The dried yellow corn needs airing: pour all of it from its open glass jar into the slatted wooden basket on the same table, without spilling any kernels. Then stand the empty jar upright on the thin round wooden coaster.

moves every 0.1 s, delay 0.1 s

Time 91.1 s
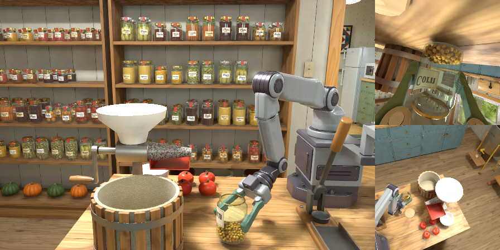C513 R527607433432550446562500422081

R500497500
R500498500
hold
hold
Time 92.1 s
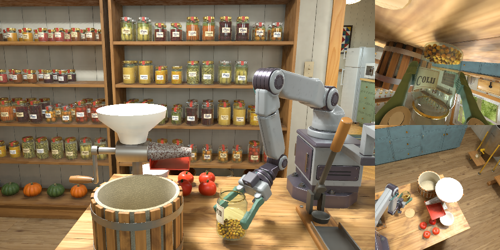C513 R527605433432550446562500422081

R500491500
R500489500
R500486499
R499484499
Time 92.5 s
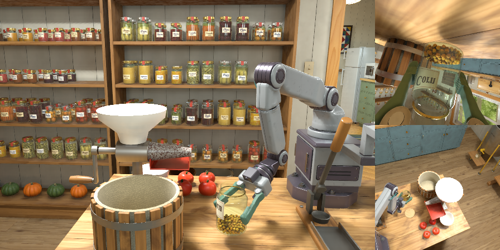C513 R527600433432550446562500422081

R499482499
R498481499
R499479499
R498477499
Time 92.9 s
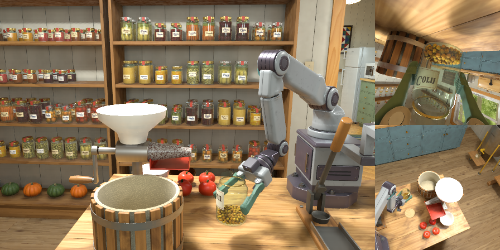C513 R527592432432550446562500422081

R497475498
R494473496
R491472495499501500500
R488472494
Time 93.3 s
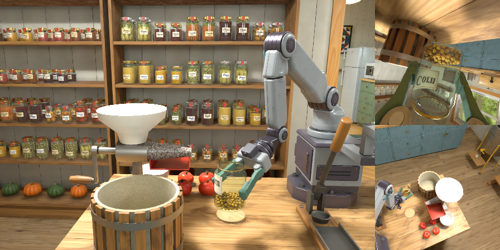C513 R525582431432550446562500422081

R487473493498501500500
R486474493498502501500
R485478492498502501500
R484481490498502500500
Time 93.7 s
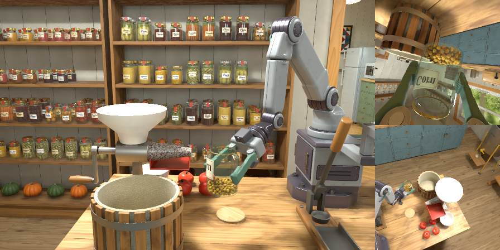C513 R519571428431549447560498420081

R482483490497503499500
R481485489496503498500
R479486488495504498500
R477486487495505498500
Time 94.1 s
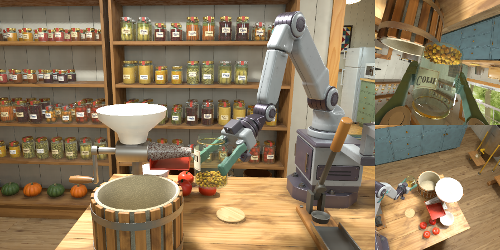C513 R511565423430548447557493418081

R475487486494506497500
R475489486493507497500
R475492487492507497500
R475494487492507497500
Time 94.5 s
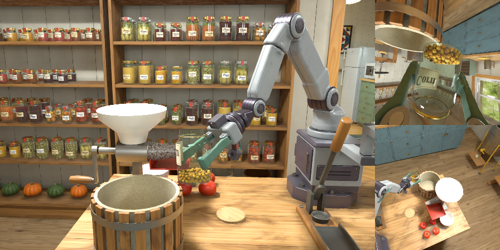C513 R500560417427546450548483414080

R475496487492507496500
R476498488491507496500
R476499489491507497500
R476499489491507497500
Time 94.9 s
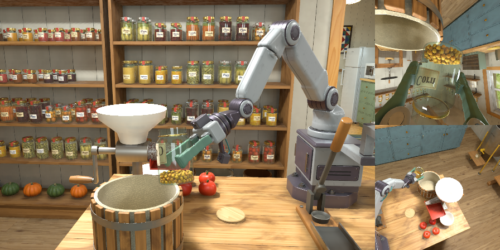C513 R490559412425544452538470413080

R477499489491508497500
R478500490491507497500
R480500491491506497500
R481500493491506497500
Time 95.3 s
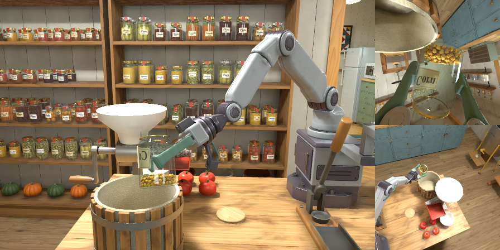C513 R480559407422542454527457414080

R483501494492506498500
R485501495493506498500
R488500496494505498500
R491499497495503499500
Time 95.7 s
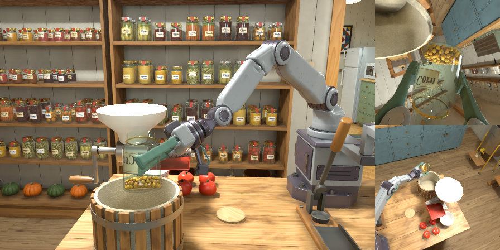C513 R473560404419540456518446418080

R492499498496502499500
R493500498497502499500
R495499498498502500500
R498499498499501500500
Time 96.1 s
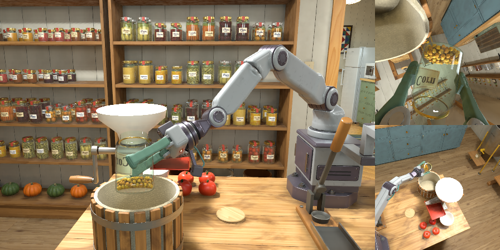C513 R470560403418539457514441420080

hold
hold
hold
hold
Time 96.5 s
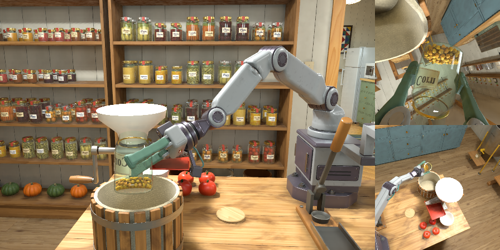C513 R469560403418539457514441420080

hold
hold
hold
R499500500497502499500
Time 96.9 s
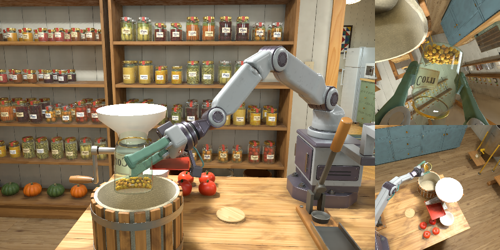C513 R469560403418539457514441420081

R498500500495503499500
R498500499493504499500
R498500499491504499500
R498501499489505498500
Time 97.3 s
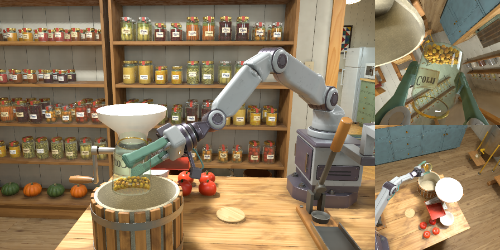C513 R468560403417536458508433426081

R498501500488506497500
R498501500488506497500
R498501501488505498500
R498501501488505498500
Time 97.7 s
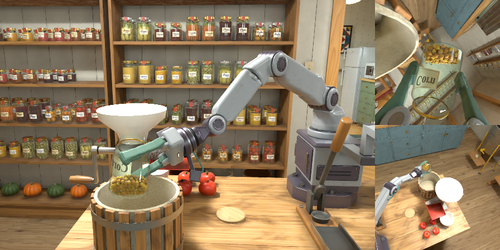C513 R468561403415533459500422437080

R498501502488505497500
R499501502488505497500
R499501502489504497500
R499501502489504498500
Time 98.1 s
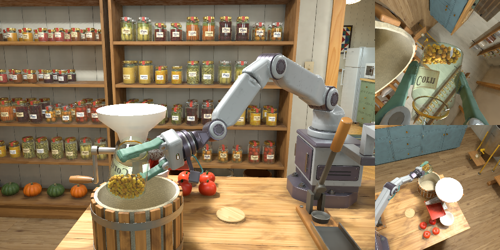C513 R467562403413529460492412454080

R498500503490504498500
R499501502491503498500
R499500502491502498500
R499500502491502498500
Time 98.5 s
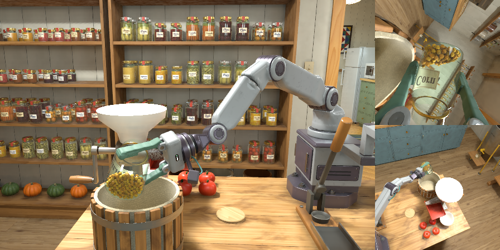C513 R466562404412526460488407466080

R499500502492502498500
R500500502493502498500
R500500502494502499500
R499500502494502499500
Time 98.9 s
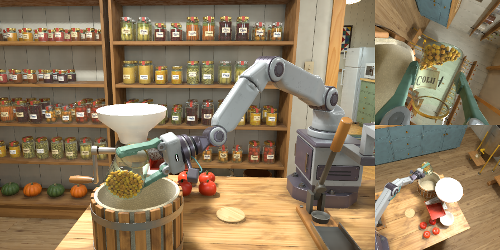C513 R466562405411523460484404478080

R499501501494501498500
R499500501494501498500
R499500501494501499500
R499499502494501499500
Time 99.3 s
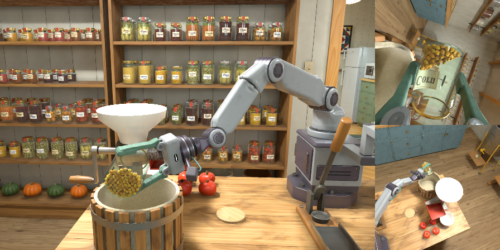C513 R466562405411522460482403486080

R499499502493502499500
R499498501493502499500
R500499501494501499500
R500498501494501498500
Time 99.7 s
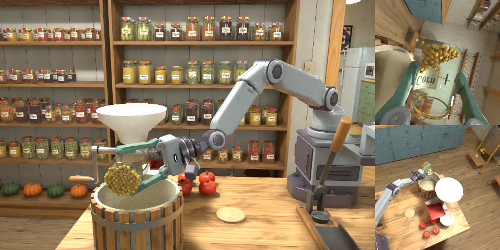C513 R465562406411520460480402497080

R499499502494501498500
R499499501494501499500
R500499502494501499500
R500499502494501499500
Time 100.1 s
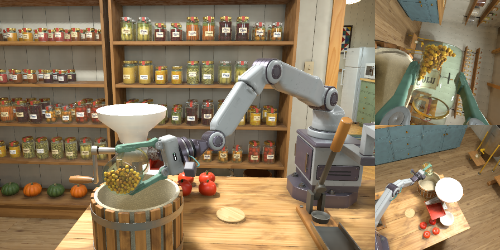C513 R465562407411518459477403506080

R499499502494501499500
R499499502494501498500
R500499502494501498500
R500499502493501499500
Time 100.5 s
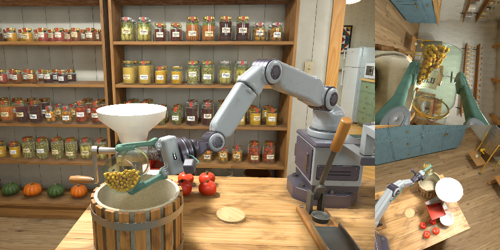C513 R465562408410517459476404514080

R500499502493501499500
R500498502494501499500
R500498502494501499500
R500498502494501499500
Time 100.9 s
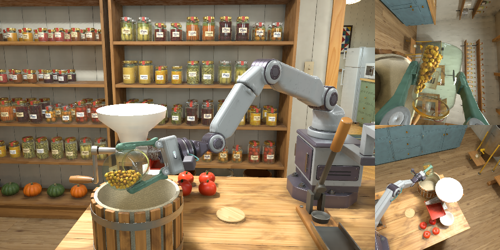C513 R465562408410514459474406523080

R499499502494501499500
R499499502494501499500
R500499503493501499500
R500499503493501499500
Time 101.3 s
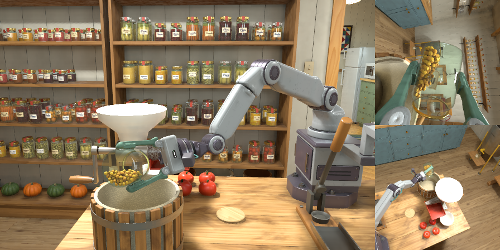C513 R465561409410512459473409532080

R499499503493501499500
R499498503493501499500
R500497503493500499500
R501497503492500499500
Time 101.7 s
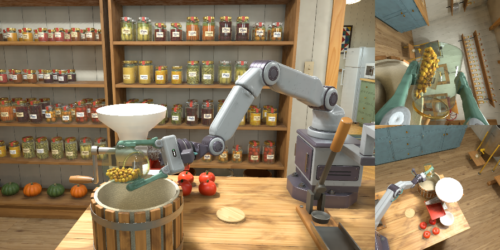C513 R465561411409509459472414543080

R501497504492501499500
R500498504491501498500
R499498504491500498500
R500498503491500498500
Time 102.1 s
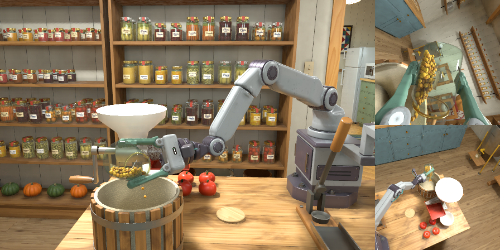C513 R465560412409506458470422554080

R500497503491501499500
R500497504491501499500
R500497505490500499500
R500496505490500499500
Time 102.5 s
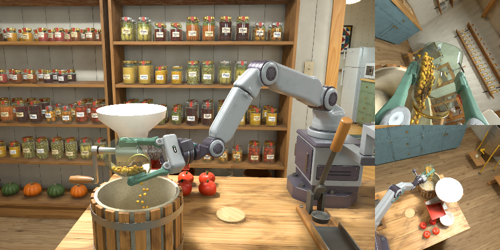C513 R465559414409502459469429563080

R500497506490500499500
R501497505490499500500
R501497505490499500500
R500496505490499499500
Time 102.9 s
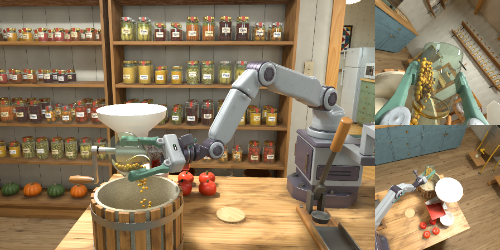C513 R465558416409496458468441574080

R500497506490498499500
R500497507490498500500
R501497507490499500500
R501497506490499500500
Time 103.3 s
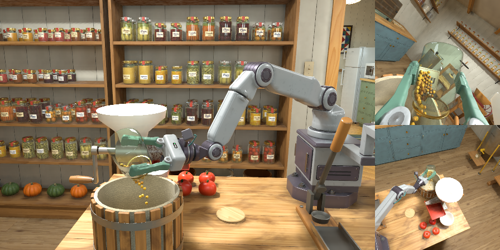C513 R465556419410490457466453582080

R501497505490498500500
R500497506490498500500
R500498506491498500500
R501498506491498500500
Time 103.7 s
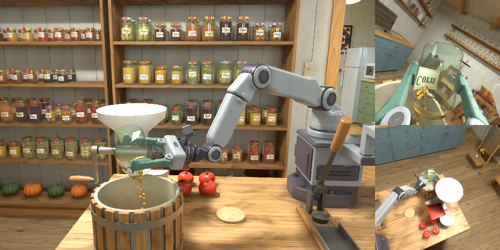C513 R466555421411485456464464586080

R501497505492499501500
R501497504494499501500
R500498503495499500500
R500499502496499500500
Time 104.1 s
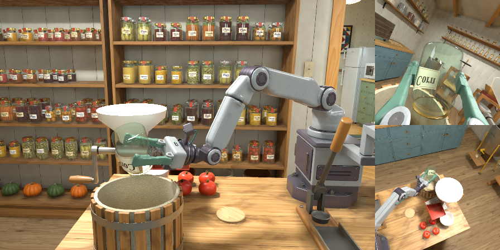C513 R466554423412479456462474589080

hold
R500499500499500500500
hold
hold
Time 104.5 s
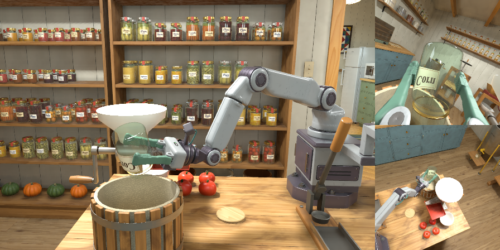C513 R466554424413478457462476589080

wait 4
R501500500
R501500500502500500500
R501499500503500501500
R502499500505501501500
